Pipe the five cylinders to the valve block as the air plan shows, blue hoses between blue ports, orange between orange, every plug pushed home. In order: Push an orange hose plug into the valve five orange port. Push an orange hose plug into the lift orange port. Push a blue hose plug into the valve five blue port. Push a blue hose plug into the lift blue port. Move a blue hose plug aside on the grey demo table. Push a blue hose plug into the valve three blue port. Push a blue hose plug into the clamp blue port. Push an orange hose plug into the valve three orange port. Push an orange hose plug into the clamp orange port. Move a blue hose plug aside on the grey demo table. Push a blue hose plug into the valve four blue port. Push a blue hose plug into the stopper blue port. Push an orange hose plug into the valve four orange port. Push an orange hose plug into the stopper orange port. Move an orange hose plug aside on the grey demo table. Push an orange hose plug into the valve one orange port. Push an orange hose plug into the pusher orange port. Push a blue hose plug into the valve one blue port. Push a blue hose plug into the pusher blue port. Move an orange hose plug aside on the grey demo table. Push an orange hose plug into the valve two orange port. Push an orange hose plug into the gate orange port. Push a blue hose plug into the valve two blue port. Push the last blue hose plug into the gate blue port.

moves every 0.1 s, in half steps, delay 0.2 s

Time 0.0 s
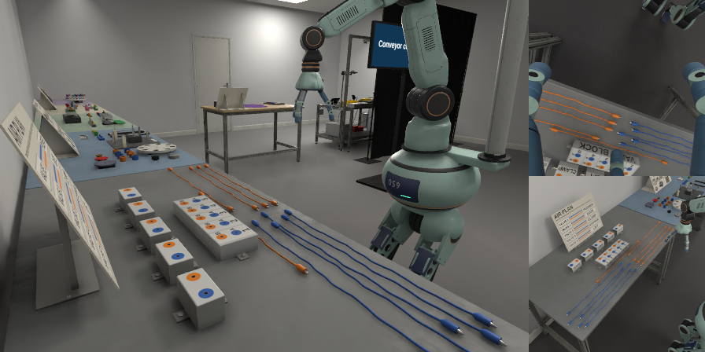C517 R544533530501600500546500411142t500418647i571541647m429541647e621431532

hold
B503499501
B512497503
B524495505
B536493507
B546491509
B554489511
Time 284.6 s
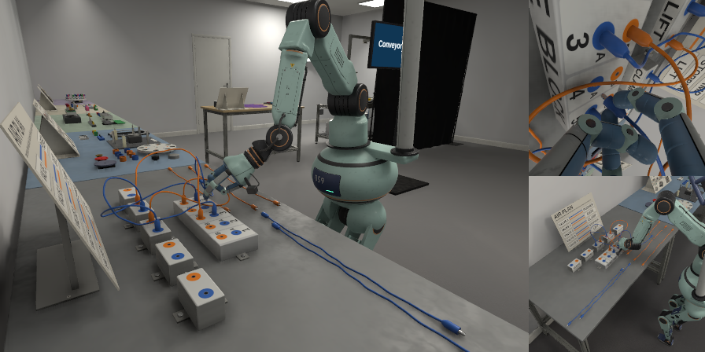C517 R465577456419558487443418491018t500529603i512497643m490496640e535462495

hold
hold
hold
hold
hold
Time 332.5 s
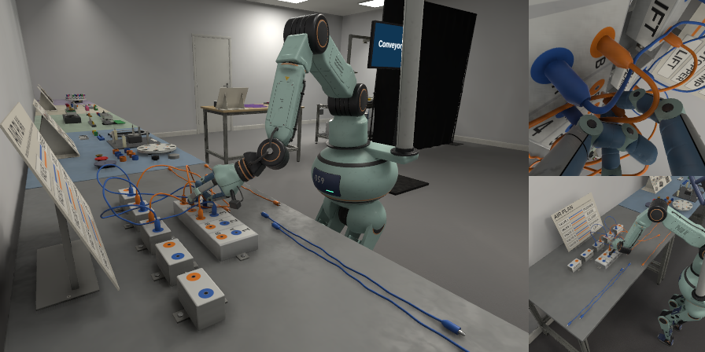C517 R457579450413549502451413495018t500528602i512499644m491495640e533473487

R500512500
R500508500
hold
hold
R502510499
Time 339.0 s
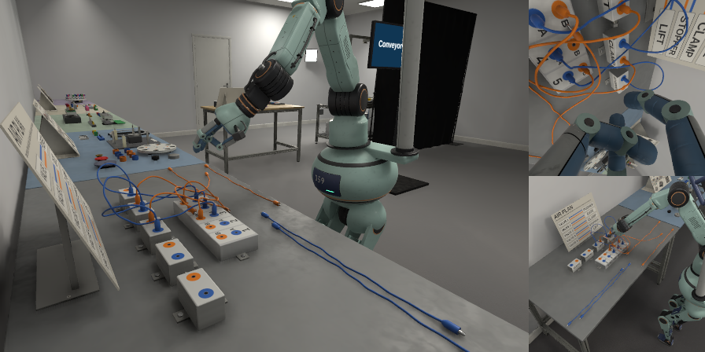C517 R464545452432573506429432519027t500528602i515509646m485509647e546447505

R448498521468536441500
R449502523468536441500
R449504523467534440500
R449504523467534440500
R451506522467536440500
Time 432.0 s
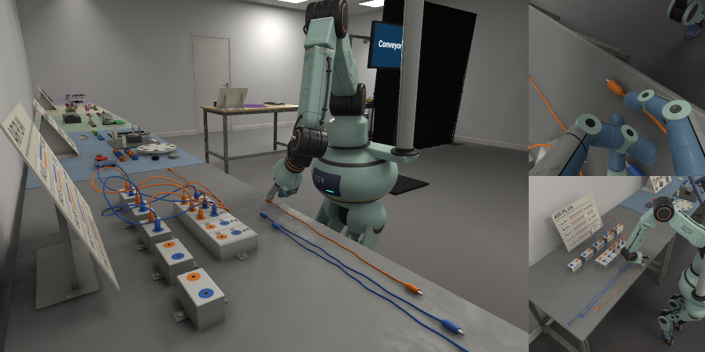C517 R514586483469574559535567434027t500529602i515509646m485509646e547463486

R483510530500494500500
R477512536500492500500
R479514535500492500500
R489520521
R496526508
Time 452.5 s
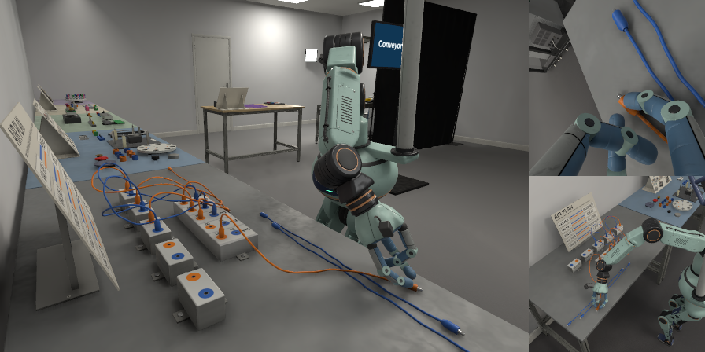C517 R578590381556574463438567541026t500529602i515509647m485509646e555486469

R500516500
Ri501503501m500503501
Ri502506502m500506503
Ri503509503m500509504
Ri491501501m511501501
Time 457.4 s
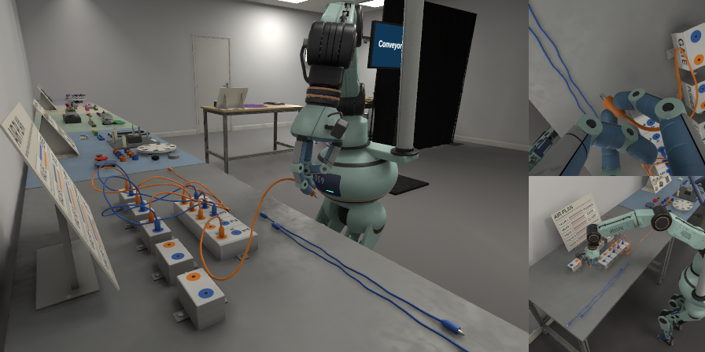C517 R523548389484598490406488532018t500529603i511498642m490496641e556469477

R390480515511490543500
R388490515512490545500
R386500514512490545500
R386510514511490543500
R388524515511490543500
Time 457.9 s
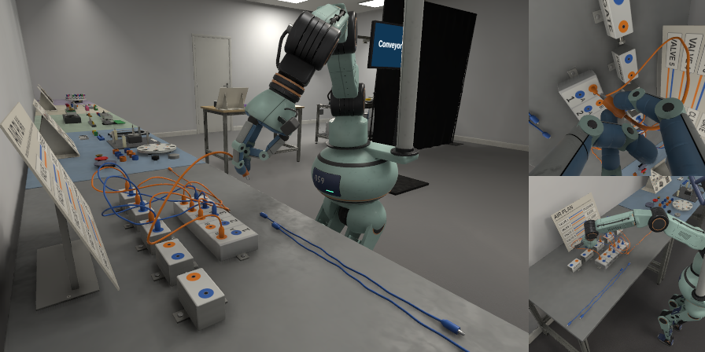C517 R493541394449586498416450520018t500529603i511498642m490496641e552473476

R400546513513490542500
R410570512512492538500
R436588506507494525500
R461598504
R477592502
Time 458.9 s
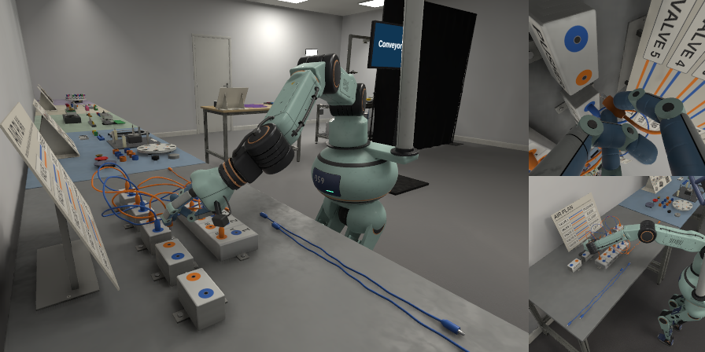C517 R457571399419558502442419504018t500529603i511498642m490496641e540500470

hold
hold
R501510504500498506500
R499518504502498510500
R499514503
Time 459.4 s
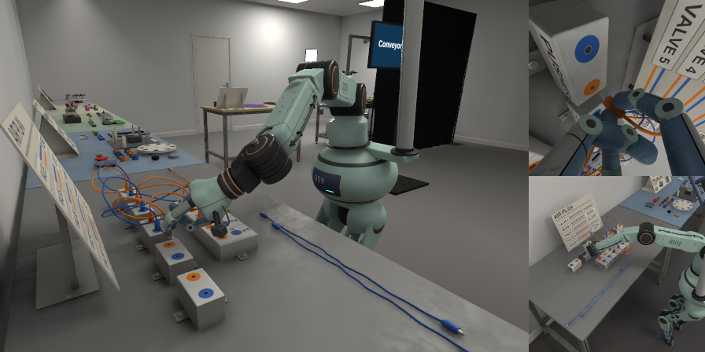C517 R456575399418558502442418504018t500529603i511498642m490496641e540502470

hold
hold
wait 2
R500504500
R498510501
R498514501
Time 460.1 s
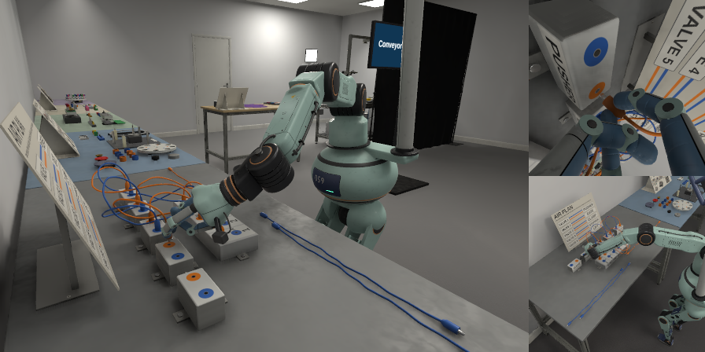C517 R456577399416555501446416503018t500529603i511498642m490496641e540504470

R500512500
R500508500
hold
hold
hold
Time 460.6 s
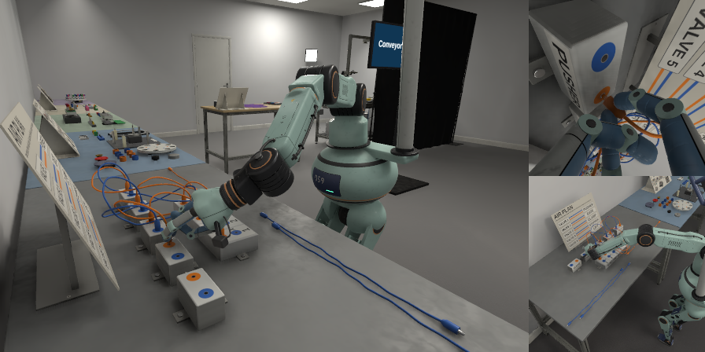C517 R456579399416554501446416503018t500529603i511499642m490496641e540505469

R502510499
R504514499
R502516499
R500516500
R500516500
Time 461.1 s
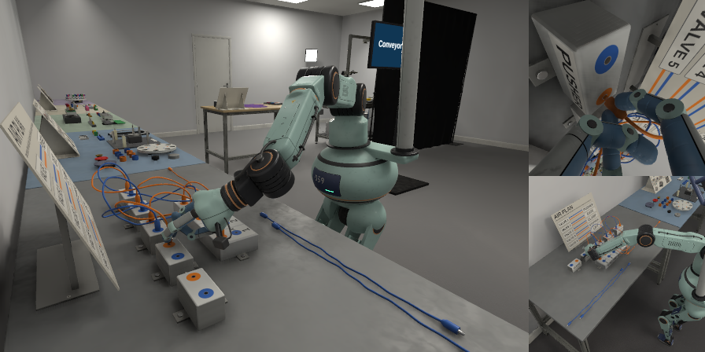C517 R456580399416554501446416503018t500529603i511500643m490497641e540506469

hold
R499508498
R497502499
R496500499
R497502499
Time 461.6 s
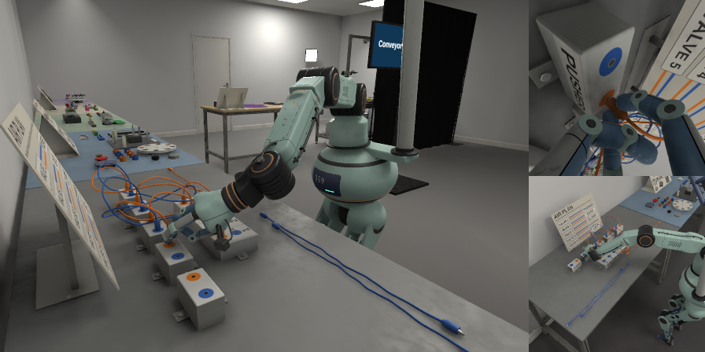C517 R457580399416554501446416503018t500529603i511502643m490498641e540506469

hold
hold
Ri510506498m489506500
Rm490506499
Rm490506498
Ri506505502m493507502
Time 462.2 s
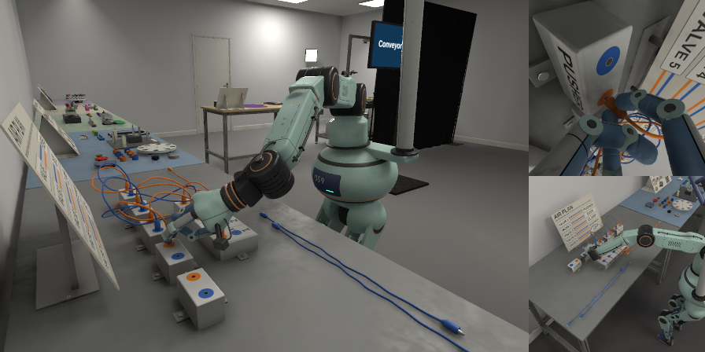C517 R456580399416555501446416503019t500529603i512501642m489498640e540506469

Ri499502504m500505505
Ri495501504m506502504
Ri494500503m507501503
Ri496500502m504501503
hold
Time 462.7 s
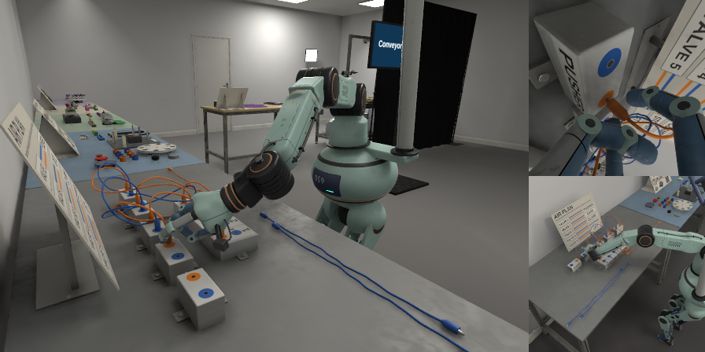C517 R456581399416555501446416503031t500529603i519508644m481507644e540506469

hold
hold
R505490502
R511480502
R509484501
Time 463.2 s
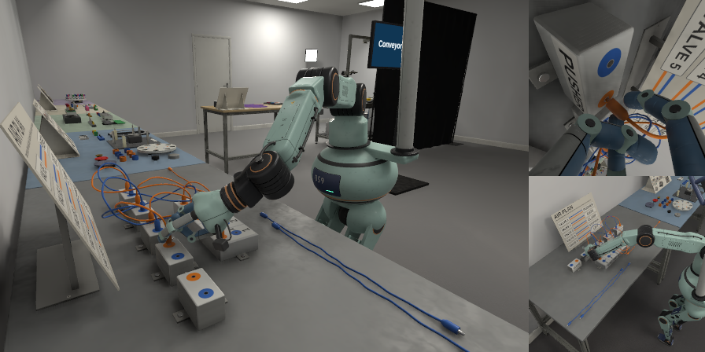C517 R456580399416555501445416503026t500529603i515508646m484508647e540506469

hold
hold
R500500500
Ri492496500m509496500
Ri480489488m520489488
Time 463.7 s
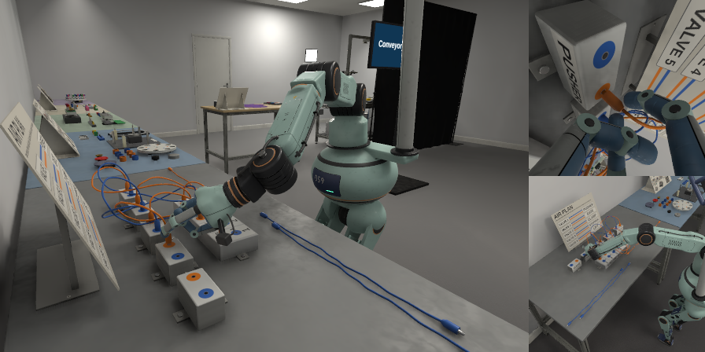C517 R458578399416555501446416503027t500529603i515508646m485508647e541503469

Ri480489487m520489487
Ri480489486m520489486
Ri480492485m520492485
Ri479493485m521494485
Ri479494485
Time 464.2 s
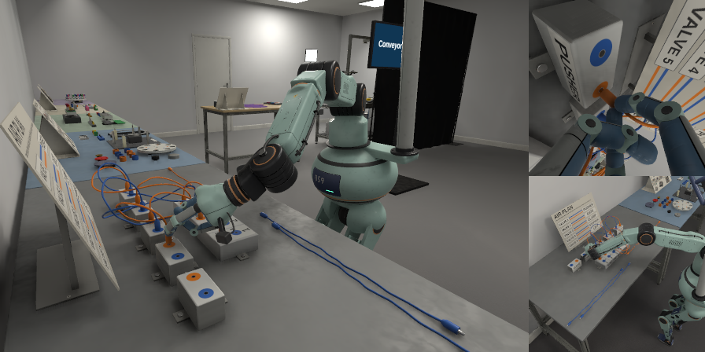C517 R458577399416554501446416503014t500529603i508501643m492501643e541503469

Rt500500499
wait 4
R502510499
R502516499
R502524499
R503530501502500499500
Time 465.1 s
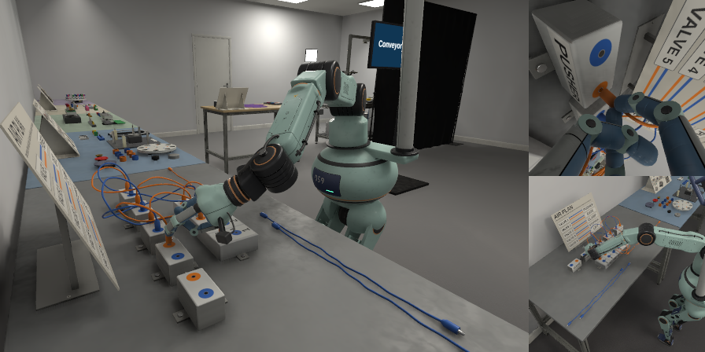C517 R458577399416554501446416503014t500529602i508501643m492501643e541503469

R503532501
R501532502
hold
R499516503
R496506501
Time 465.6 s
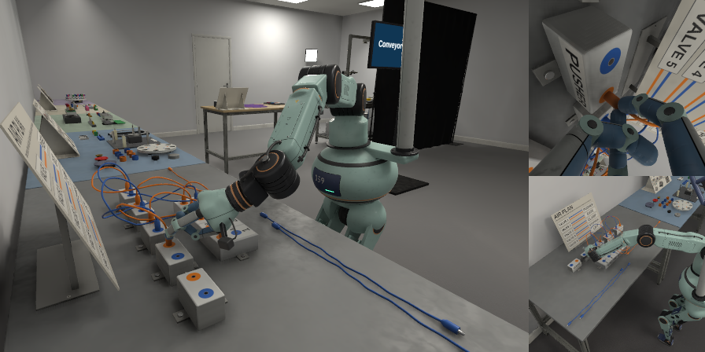C517 R459579399415553501447415503016t500529602i508506644m493506644e541505469

R496504501
hold
hold
Rt500500501i496499496m504499496
Ri510506499m490506499
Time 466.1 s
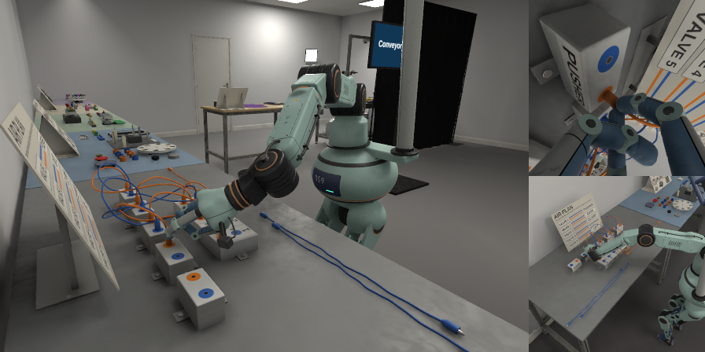C517 R458579399416553501447416503015t500529602i508504643m493504643e541505469

Rt500500499
Ri510505498m490505498
Ri505503502m495503502
Rt500500501i500500504m500500504
Ri496498503m503498503
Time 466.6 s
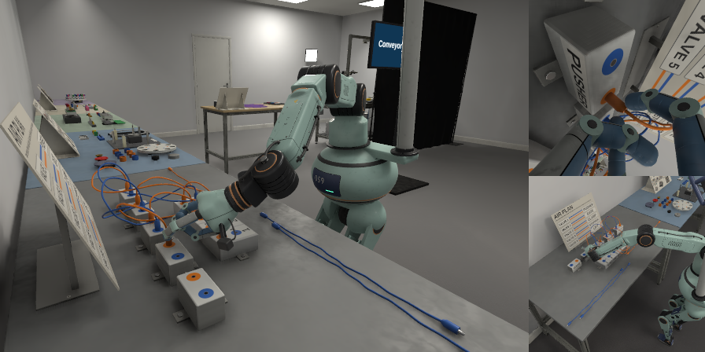C517 R458580399416554501446416503029t500529601i518509641m483509641e541505469

Ri496499502m503498502
Ri497499501m502499501
hold
Rm500500501
hold
R504498501
R530480500
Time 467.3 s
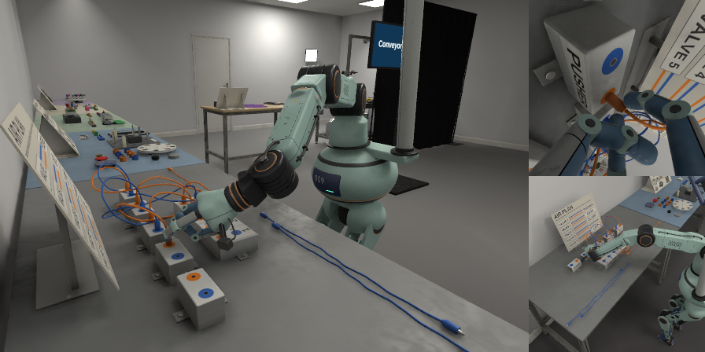C517 R458580399416554502446416503026t500529602i515509646m485509646e541505469

R556456501
R556426501
R540408500
R522402501
R507414502
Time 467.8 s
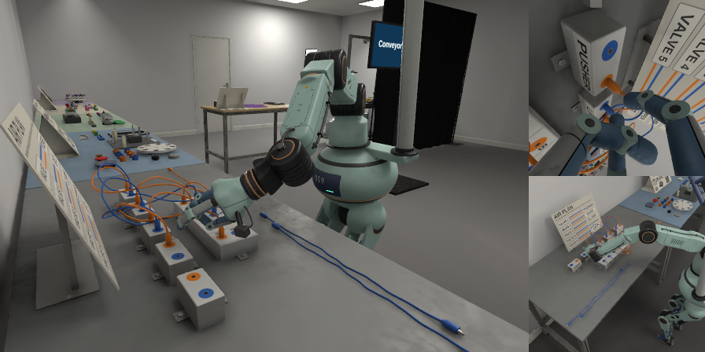C517 R467571399416554501446416503026t500529602i515508646m485509646e545494470

R500450500
R497484499
hold
hold
R500476500
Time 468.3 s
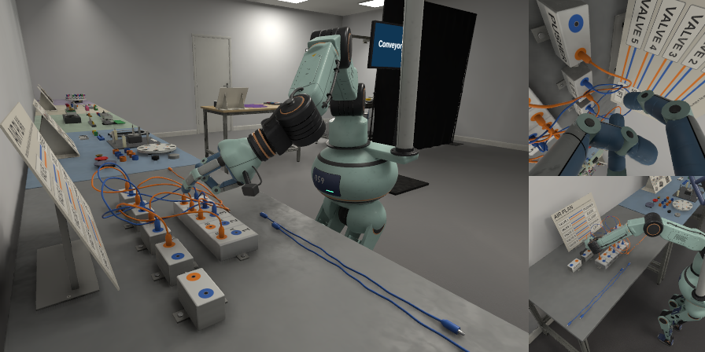C517 R470553399416554501446416503026t500529602i515508646m485509646e548483473

R500450500
R501444502
R500456500
R500476500
hold
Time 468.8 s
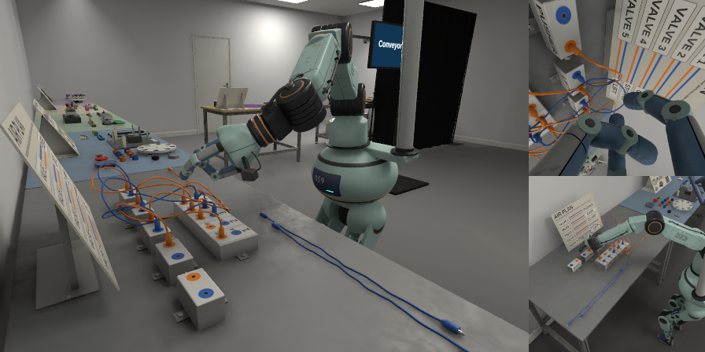C517 R470545399416554501446416503026t500529602i515508646m485509646e549479475

hold
hold
hold
B500502500
B501506500
B501510500
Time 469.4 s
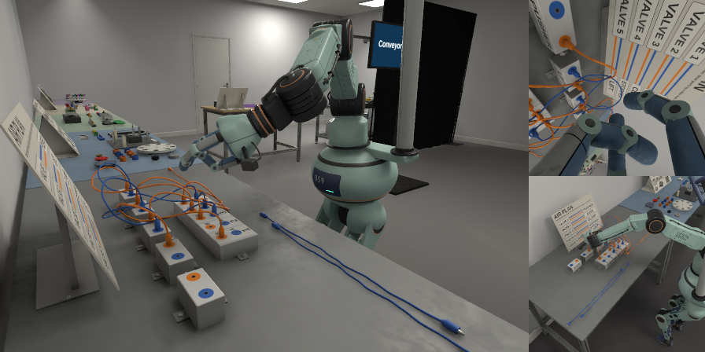C517 R470542399416554502446416503026t500529602i515508646m485509646e549477475

B501514500
R501500497 B501518500
B502522500
B502525500
B503528500
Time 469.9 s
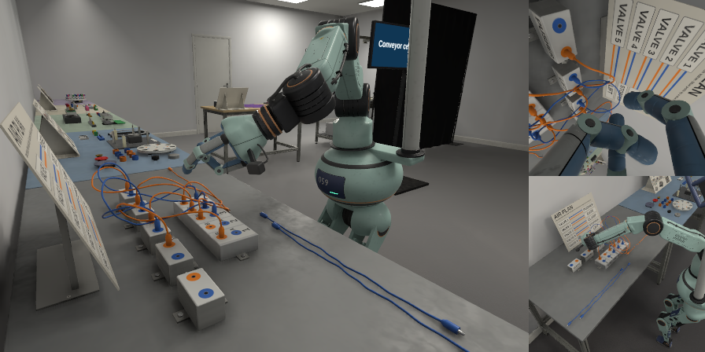C517 R473542393416554501446416503026t500529602i515508646m485509646e552477470

B503531500
B503533500
B503535500
B503536500
B503537500
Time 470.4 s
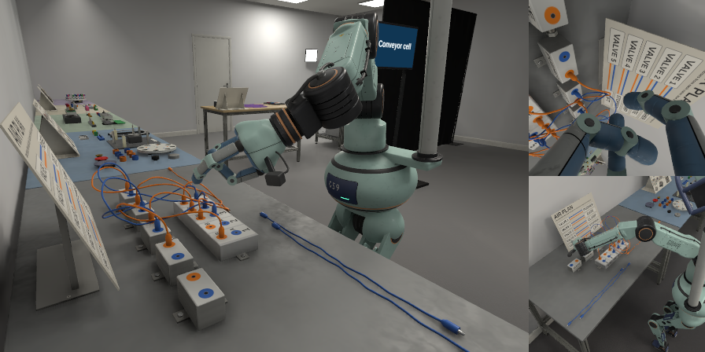C517 R481542378416554502446416503026t500529602i515508646m485509646e559477456

B503538500
B503538500
B504538500
B504537500
B503536500
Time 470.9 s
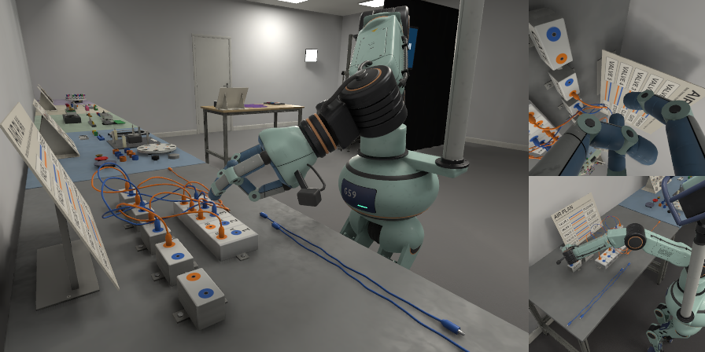C517 R491542360416554502446416503026t500529602i515508646m485509646e569477438

B503534499
B503531499
B502529500
B502527500
B502524500
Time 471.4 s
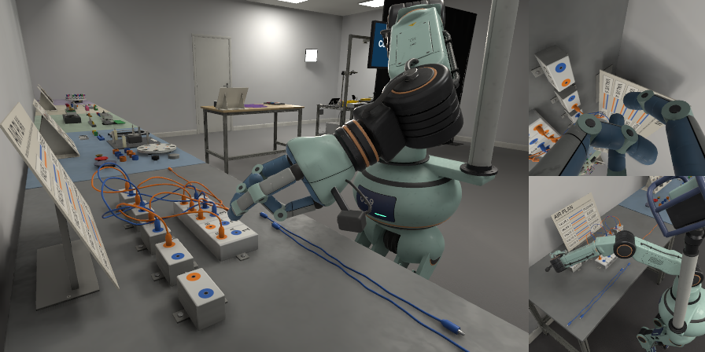C517 R499542344416554502446416503026t500529602i515508646m485509646e578477421

B502520500
B501515500
R499500503 B501512500
B501508500
hold
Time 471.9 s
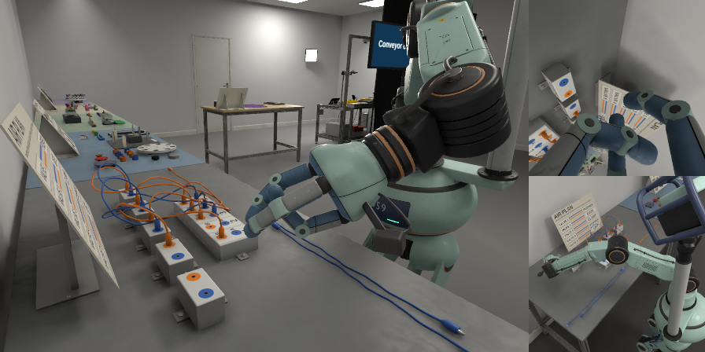C517 R505542334416554502446416503026t500529602i515508646m485509646e584477410

hold
hold
hold
hold
hold
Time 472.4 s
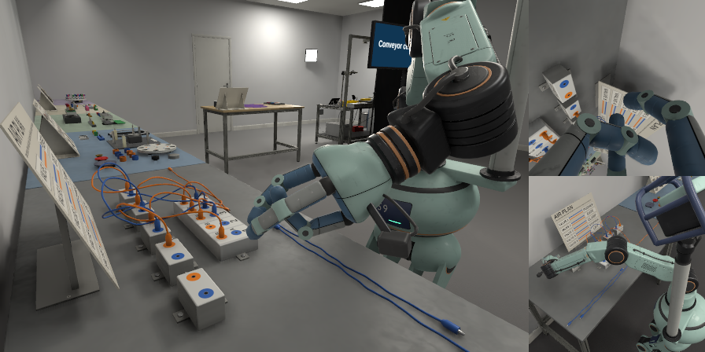C517 R505542333416554502446416503026t500529602i515508646m485509646e585477409

hold
hold
hold
R500500536
R502500576502498499500
R503496601514488493500
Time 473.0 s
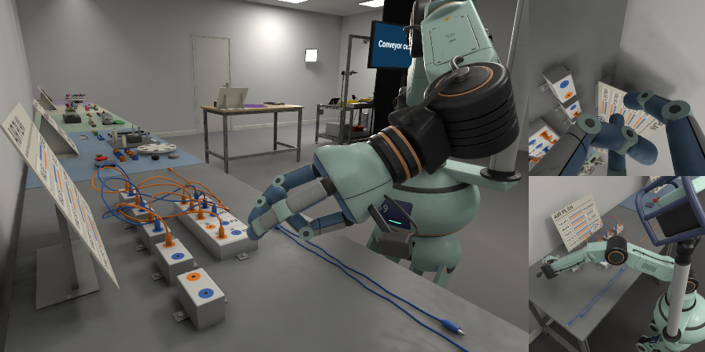C517 R505542333416554502446416503026t500529602i515508646m485509646e585477409

R503498612531476485500
R504498616542466480500
R502498616547460476500
R502498616549460476500
R502498616549460476500
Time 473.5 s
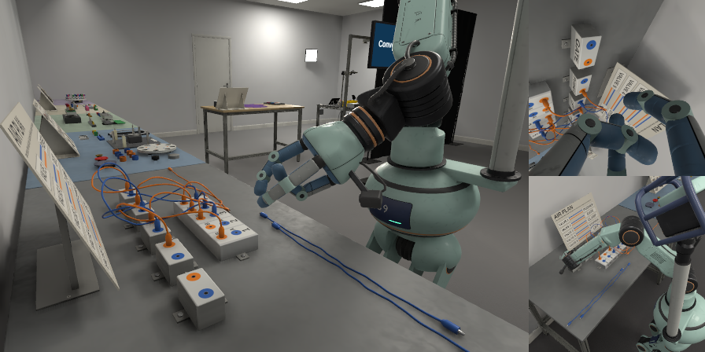C517 R507542362422563499440425472026t500529602i515508646m485509646e584455426

R500498615551458477500
R499496613551458477500
R500496615551460477500
R501498614549460476500
R501500614551458475500
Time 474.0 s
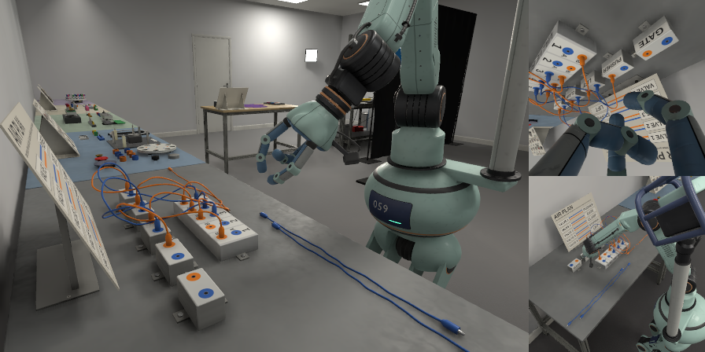C517 R509542393438579504448463423026t500529602i515508646m485509646e586441446

R501502614551458477500
R501510613551460477500
R499520609551460477500
R500536604551458477500
R502554597551458477500
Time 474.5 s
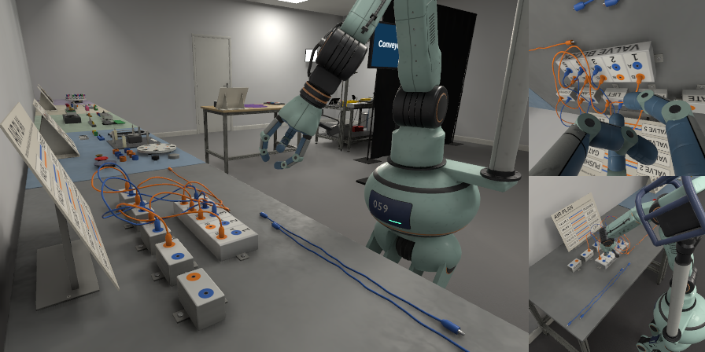C517 R511544425453586521480512403026t500529602i515508646m485509646e588435459

R501576578551458477500
R501594561551458477500
R501600542547462478500
R501600527544464480500
R502590518535470485500
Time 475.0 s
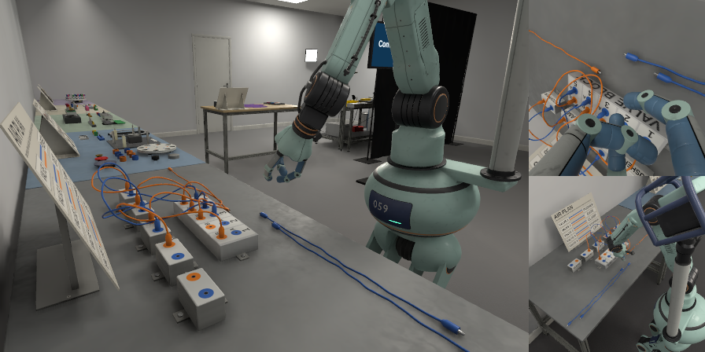C517 R512563447460581542524554420026t500529602i515508646m485509646e578440455

R502578516526478488500
R501562515512488493500
R502548510504496499500
R500526506
hold
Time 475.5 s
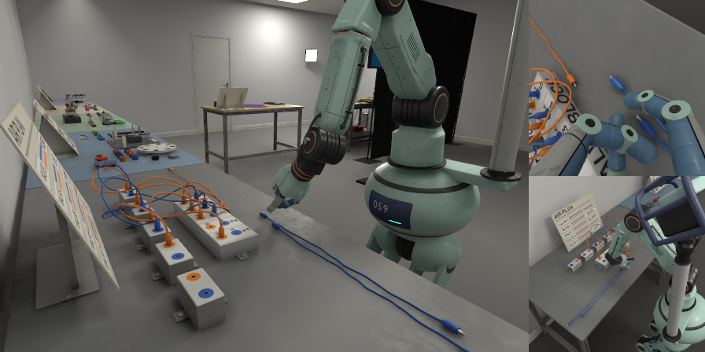C517 R512584452459574553546567441026t500529602i515508646m485509646e564456443

hold
hold
R486506514
R472512529
R467514538
R467514533
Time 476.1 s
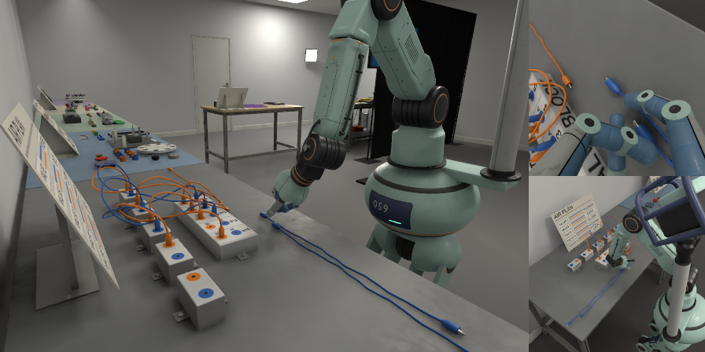C517 R511586454459574553546567441026t500529602i515508646m485509646e561459442

R480518520
R494524507
R500528500
R499524498
R500514500
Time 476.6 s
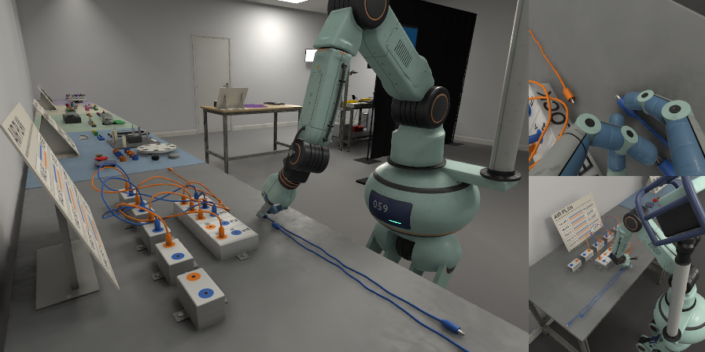C517 R505591461459574553546567441026t500529602i515508646m485509646e555463445

Ri501504502m499505502
R501506502i502509504m499509503
Ri503512505m498513504
Ri490502500m510504501
Ri479492487m522493487
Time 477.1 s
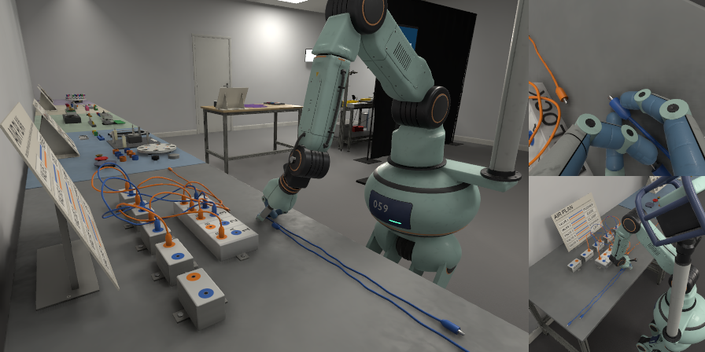C517 R505594461459574553545567441023t500529602i514505645m485505645e554465444

hold
Ri482495488m518496488
Ri482499490m516500491
R500500500i482500491m516501492
Ri483500491
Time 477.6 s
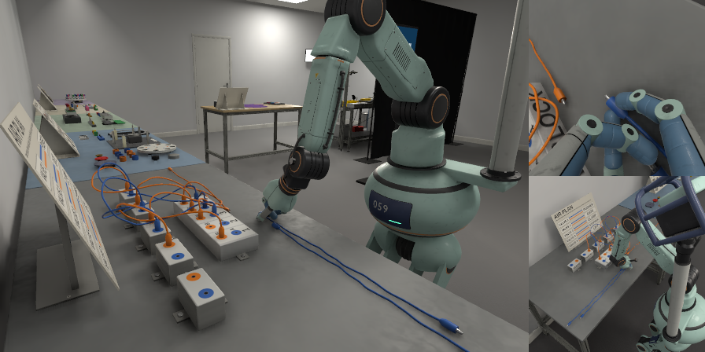C517 R505595461459574553546567441018t500529602i511500644m489500643e554466444

hold
hold
hold
hold
hold
